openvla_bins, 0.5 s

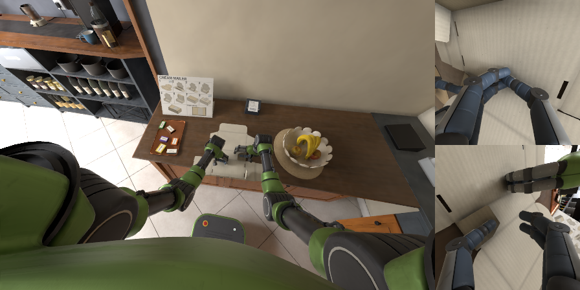R 142 56 980, -67 18 72, -68 -54 -49, 39, tips 0 -28 145, 12 28 146, -12 28 147. L 49 114 1009, 50 52 69, -85 12 52, 0, tips 0 -2 142, 12 -4 145, -12 -4 146. Base. Camera 939, 0 -51 -86

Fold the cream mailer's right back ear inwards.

158 133 101 128 128 128 80 128 128 128 128 128 128 128 128 128 128 128 128 128 128 128 0 128 128 128 128 128 128 128 128 128 128 128 128
